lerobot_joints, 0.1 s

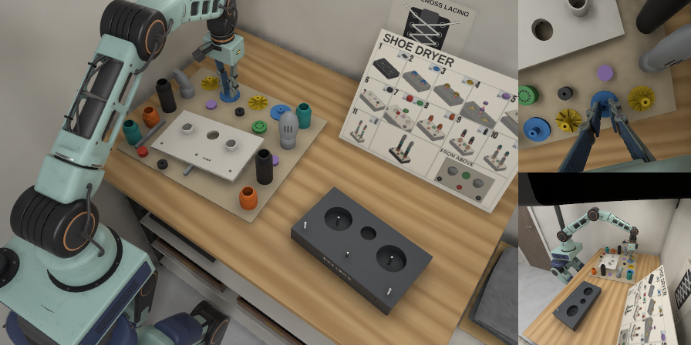R joints -5 55 5 65 -5 61 13, 660 79 836, 0 0 -100, 5 100 0, 17. Torso joints 305. Base. Camera -115 -528 1746, 49 33 -81, 52 -86 -4
{"j1.pos": -4.5, "j2.pos": 55.0, "j3.pos": 5.0, "j4.pos": 64.7, "j5.pos": -4.8, "j6.pos": 60.5, "j7.pos": 12.8, "grip.pos": 12, "t1.pos": 305.0, "forward.pos": 0.0, "left.pos": 0.0, "turn_left.pos": 0.0}

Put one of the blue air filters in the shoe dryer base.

{"j1.pos": -4.6, "j2.pos": 54.5, "j3.pos": 5.1, "j4.pos": 64.8, "j5.pos": -4.8, "j6.pos": 60.9, "j7.pos": 12.8, "grip.pos": 5, "t1.pos": 305.1, "forward.pos": -0.1, "left.pos": -0.1, "turn_left.pos": 0.0}
